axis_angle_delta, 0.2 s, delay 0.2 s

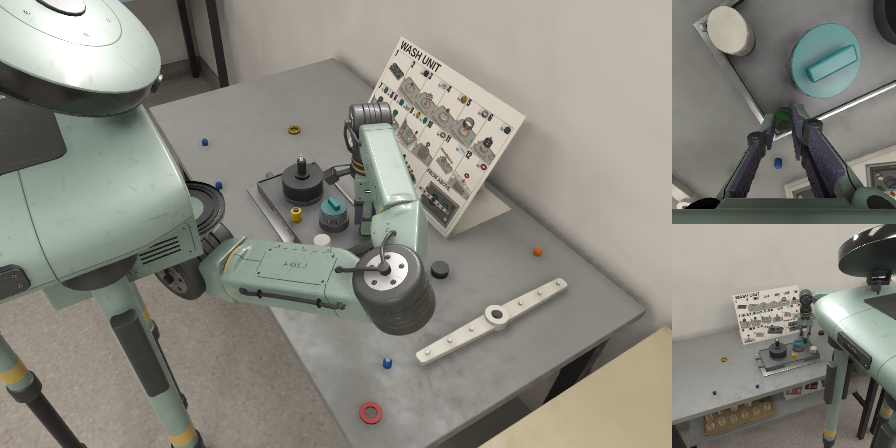R 587 31 62, 0 0 -100, 47 88 0, 21. Base. Camera 134 -634 824, 36 63 -69, 87 -50 0

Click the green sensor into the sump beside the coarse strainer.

position: 0.1 -0.1 0.2; gripper: 3.6
